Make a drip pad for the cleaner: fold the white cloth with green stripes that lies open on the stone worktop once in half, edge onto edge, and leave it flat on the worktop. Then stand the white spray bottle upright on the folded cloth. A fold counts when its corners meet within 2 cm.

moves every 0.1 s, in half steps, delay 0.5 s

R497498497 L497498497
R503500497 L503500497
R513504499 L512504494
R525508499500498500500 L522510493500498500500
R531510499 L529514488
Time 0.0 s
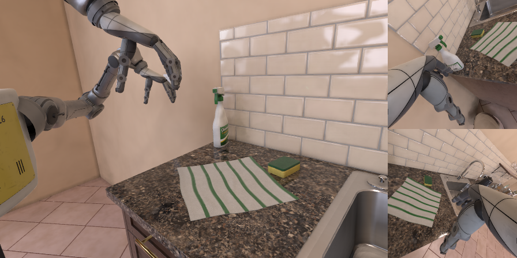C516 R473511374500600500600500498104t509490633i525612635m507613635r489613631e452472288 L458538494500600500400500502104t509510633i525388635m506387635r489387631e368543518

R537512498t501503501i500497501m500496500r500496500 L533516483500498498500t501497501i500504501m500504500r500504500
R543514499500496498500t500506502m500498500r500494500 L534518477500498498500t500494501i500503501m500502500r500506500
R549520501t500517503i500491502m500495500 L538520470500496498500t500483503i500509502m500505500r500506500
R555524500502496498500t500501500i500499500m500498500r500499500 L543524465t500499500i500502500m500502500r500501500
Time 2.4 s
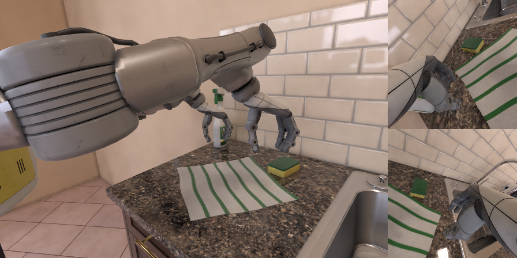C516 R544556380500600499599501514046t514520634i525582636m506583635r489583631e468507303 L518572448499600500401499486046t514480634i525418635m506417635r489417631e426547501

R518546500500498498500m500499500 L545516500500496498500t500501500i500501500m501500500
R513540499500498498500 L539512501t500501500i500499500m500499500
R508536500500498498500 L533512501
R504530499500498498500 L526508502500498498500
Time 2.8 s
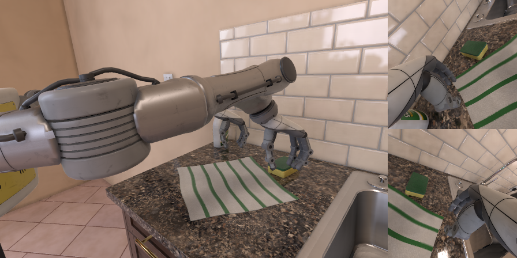C516 R553570382499600499598501518039t514524634i525578635m506580635r489580631e469517311 L533578445499600500401499484040t514477634i525421635m506420635r489420631e437552491

R500520498 L520504502m500501500
L508502502
hold
hold
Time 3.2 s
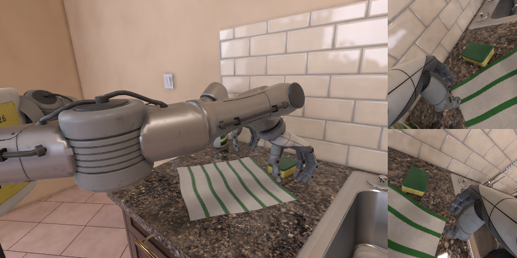C516 R558580382500600500598500520040t514522634i525579636m506579635r489580631e469524317 L543582445499600500402499482039t514477634i525422635m507421635r489421631e443553484

hold
hold
hold
R495496497 L497496497
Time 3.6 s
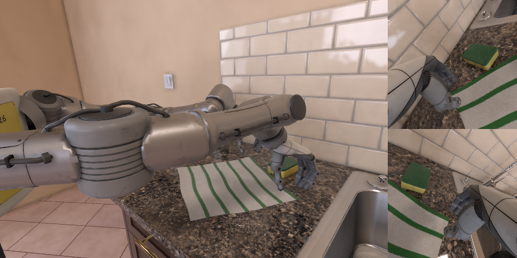C516 R558584382500600500598500520040t514522634i525579636m506579635r489580631e469527318 L547584445500600500402500481040t514477634i525421635m506422635r489421631e445554482

R493496496 L497494497
hold
L497496497
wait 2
R494500499 L497502497
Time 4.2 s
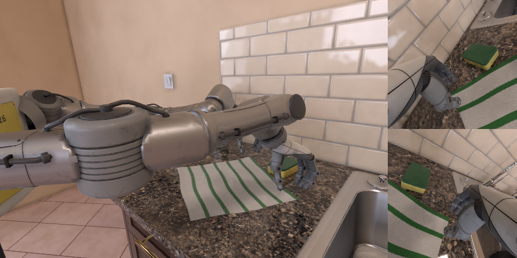C516 R558584382501600500598500520040t514522634i525579636m506579635r489580631e469527318 L546583445500600500402500481040t514477634i525421635m506422635r489421631e445554482

R492506500 L495508497500500498500
R487512501 L491516496
R485516503 L490518498500500498500
R485516503500500498500 L491518496
R487514503 L491518496500500498500
R489510502 L491516496
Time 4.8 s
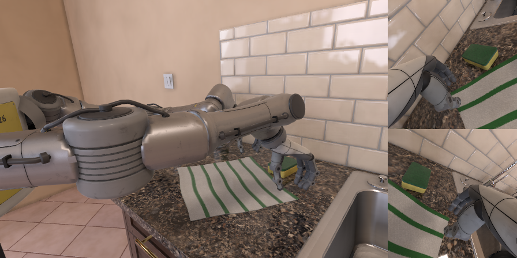C516 R558584382501600500598500520040t514522634i525579636m506579635r489580631e469526317 L546583445500600500402500481040t514477634i525421635m506422635r489421631e445554482

R489508502 L492510498
hold
L497500497
R497498497
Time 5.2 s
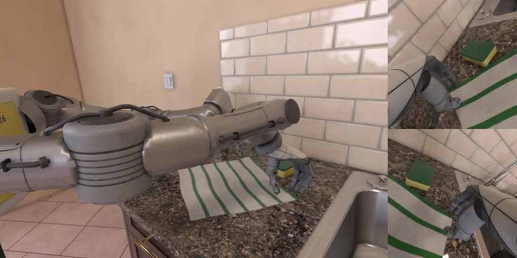C516 R556587383501600500598499520040t514522634i525579636m506579635r489580631e469528316 L545587445501600500402501481040t514477634i525421635m506422635r489421631e443557483

hold
hold
R497502497 L496502499
R497508497 L494506499
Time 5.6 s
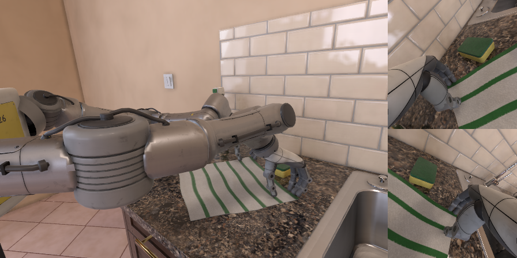C516 R555590384501600500598499520040t514522634i525579636m506579635r489580631e469529316 L544590445502600501402502481040t514477634i525421635m506422635r489421631e442559483

R497510497 L495508497
R496506499 L497504497
R497504497 L498506498
R497506497
hold
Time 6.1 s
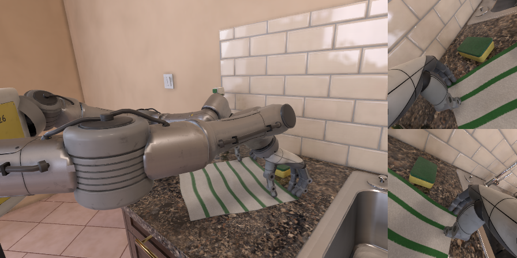C516 R555590384501600500598499520040t514522634i525579636m506579635r489580631e469529316 L543591445502600501402502481040t514477634i525421635m506422635r489421631e442559483

R498506498i500499500
hold
hold
hold
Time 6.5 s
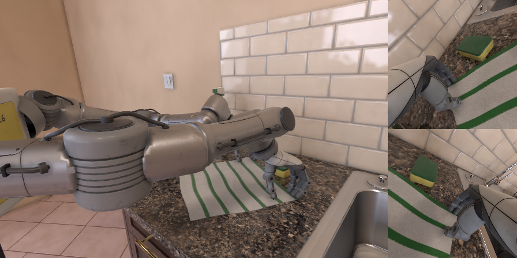C516 R554591384501600500598499520040t514523634i525579636m506579635r489580631e469530316 L543592445502600500402502481039t514477634i525421635m506422635r489421631e442560483

Rt500500501 L498504498
Lt500501501
hold
hold
L498506498
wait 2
L498506498500500500500
R498508498500500502500t500500499 L498506498500500502500
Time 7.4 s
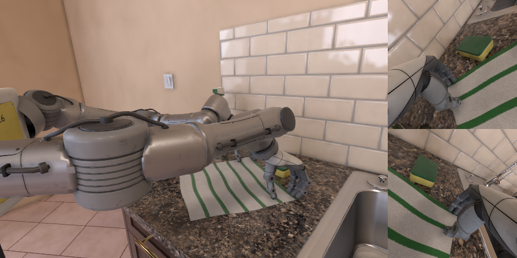C516 R555591384501600500598499520039t514523635i525578636m506579635r489580631e469530317 L543592445502600500402502481039t514477634i525421635m506422635r489421631e442559483

R500508498499500504500 L500508498499500504500t500502500
R500508498499500504500 L500508498499500506500
R498506498499498504500i501501500
Ri501502500 L498506498m500499501
R497506497500500502500m500502501 Lt500499500
Li501499501m500498501
hold
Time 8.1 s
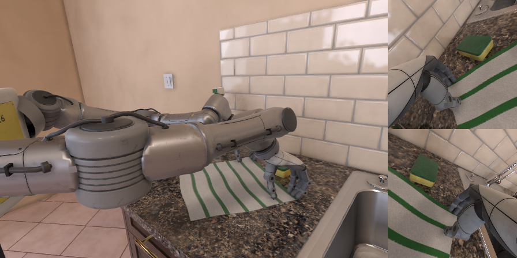C516 R555592384499600500598501520039t514523634i525578635m506578635r489580631e469530318 L543592445500600500402500481039t514477634i525422635m506422635r489421631e442559483

Ri500503501 L498508498
R497508497m500503502 Lm500497501
hold
Li501498500
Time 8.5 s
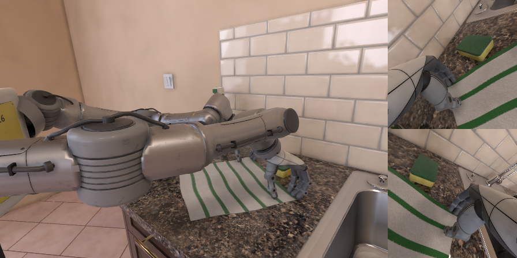C516 R555592384498600499598502521038t514523634i525577635m506577635r489580631e468531319 L544592445499600500402499481039t514478634i525422635m506423635r489421631e443559482

R497508497m501503501
Rm501504501 Lm501497501
Ri501503500
Li500498501
R497506497500500500500i501503501 L496508499500500500500m500497502
Rm500504502
L498508500
R498508498 Li500498500
R498508498i500502500
hold
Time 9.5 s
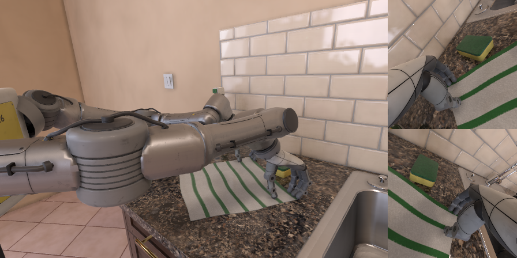C516 R555591384499600499598501521039t514523634i525579635m507578635r489580631e468531319 L544592445499600500402499481040t514477634i525422635m507422635r489421631e443559482

hold
R497508497500500500500i500502500
R497506497 L498506500502500500500
R497506497502500500500m500503501 Li500499500
Ri500501500 L498508500500500500500m499498501
R497506497500500500500
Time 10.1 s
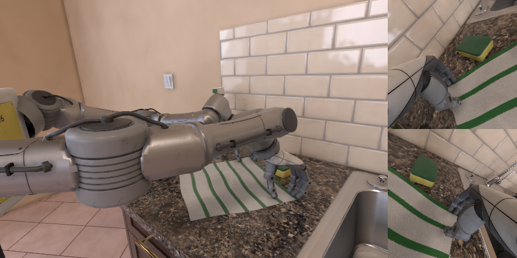C516 R555591384500600499598501521040t514523634i525579636m507579635r489580631e468531319 L543592444500600500402500481040t514477634i525421636m507421636r489421631e442559482

hold
R498506498 Lm500498500
Rt500502500i500499500m499500500r500497500
Rt500506500i499496500m500498500r500494500 Lt500500499i501500500
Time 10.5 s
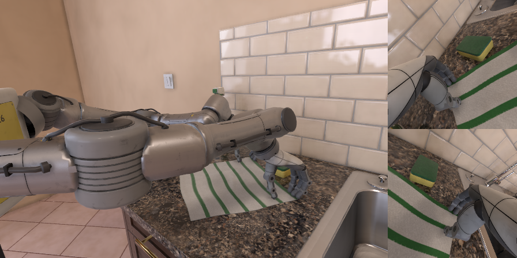C516 R555591384501600500598500521040t514523634i525580635m507579635r489580631e469530317 L543592444501600501402501481040t514477634i525421636m507421636r489421631e442559483

Rt500510498i499494499m500497499r500495500 Li500501500
Rt500508499r500497500
R497506497t500504500m500497500r500497500 Lt500499500
Rt499499501i500500501m500499501 L498506500t500496500i500502500m500500501r500503500
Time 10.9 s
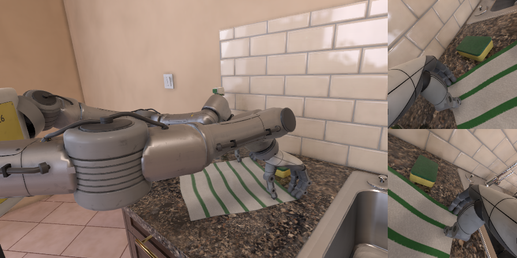C516 R555592384501600500598499521040t514523634i525580635m507579635r489580631e469530317 L543592444501600500402501481040t514477634i525420635m506421636r489421631e442559483

Rt499498501m500499501 Lt500491499i500505499m500502500r500505500
Ri501500501r500498500 Lt501487498i499508499m500504499
Rm500498500r500498500 Lt500492498i500505499r500504500
Ri501500500r500497500 Lt500497500m500502500r500503500
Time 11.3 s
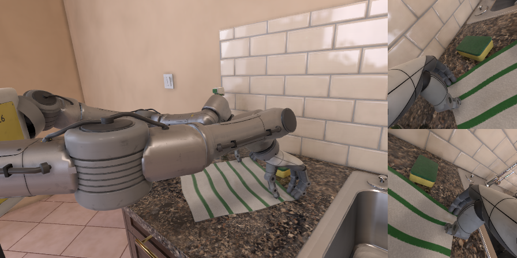C516 R555592384501600500598499521029t515531633i524575634m506576634r489574631e469530317 L543592444501600500402501481041t514478634i525421635m506421635r489421631e442559483

Lt499502501r500503500
Lt499504501i500499501m500500501
Lt499504501r500502500
Rt499498500 Lt499504501
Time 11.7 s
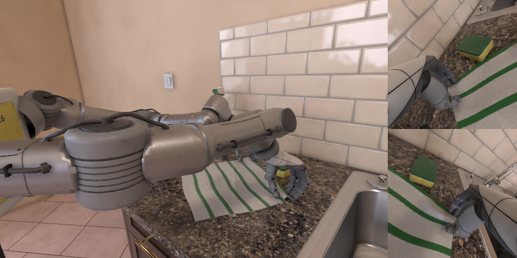C516 R555592384501600500598499521027t515531633i524574635m506575635r489571631e469530317 L544592445501600500402501481031t515471633i525425635m506423635r489425631e442560483

Lm500501501
hold
Rt500503500i500497500m500498500 Lt500497500i500502500m500502500r500501500
R493506496t501515496i499491498m500495499 L494506499t501484496i499509498m500505499
Rt503528490i498483495m500491497 L492506498t503471490i499517495m500509497
R493506496t503533486i498481494m500489497r500499500 Lt503467486i498520494m500511497r500502500
R491504496t502523489i499486495r500497500 L495502497t502478489i499514495m500509498r500503500
R491502496t501519491i499487496m500494499r500496500 L493502496t501481491i498514495m500507499r500504500
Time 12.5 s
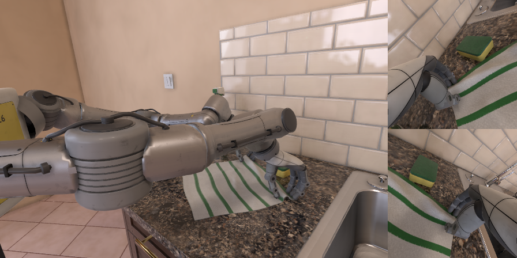C516 R555592384501600500598499521027t515530633i525574635m506573635r489568631e469530317 L544592445501600500402501481028t515470633i525427635m506426635r489430631e442560483

R491504496t501519491i498485495m499494499r500496500 L492504498t501481491i498515495m500505499r500504500
Rt501520490i498484494m499493498r500497500 L492504498t501480490i498517494m500506499r500504500
R493506496t502521489i498482493m499492497r500496500 L492506498t502479489i498519493m499506498r500504500
R491506496t502522489 L492506498t502478489m499507498r500504500
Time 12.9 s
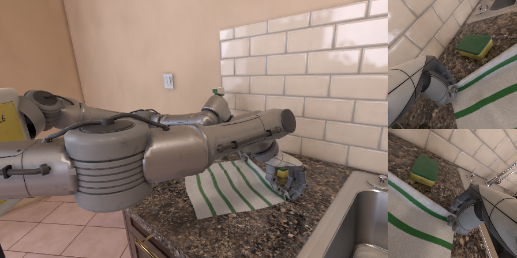C516 R554592384501600500598499521000t519548628i524563632m506564632r489568631e469530316 L543592445501600500402501481000t519452629i524437632m506435632r489431631e442560483

R490506498t502521489i497481493 L492508498t502478489i497520493
R490506498t502521489m500493498r500498500 L492508498t502477488m500507497r500502500
Rt502522489m500492498 L492508498t502477488i498522492r500502500
R495506497t502522488i496481492r500498500 L494508499t502476488i498522491
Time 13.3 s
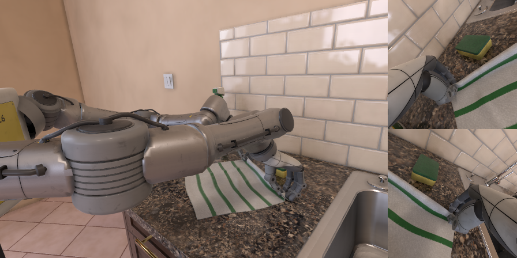C516 R553592384501600500598499521000t519550629i524564634m506562633r489564631e469530315 L542592444501600500402501481000t519451629i524436634m507439633r489436631e441560484

R495506497t502523487i495480492m500492496 L496508499t502476487m500507497r500502500
Rt502523487m500491496r500498500 Lt502476487i496522491m500508497
Rt502523487 L498508502t502476487i500523490
Rt502523487i498479491 Lt502476487r500501500
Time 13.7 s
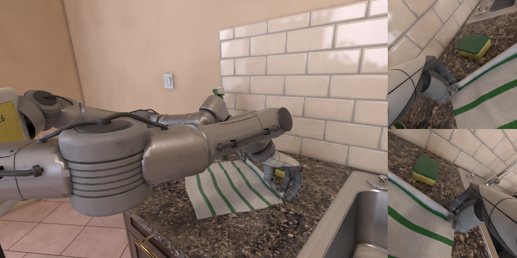C516 R552592384501600500598499521000t519551629i526563634m505561633r489560631e469530314 L541592444502600500402502481000t519450630i523436635m506441633r489440631e440560484

R499506494t502524487 L498506498t502476487i491519492m500509496r500502500
Rt502524487i498478491 L498506500t502476487i493520491
Rt502524487 Lt502476487i495522490
Rt502524487m501492496r500499500 Lt502476487i497524489
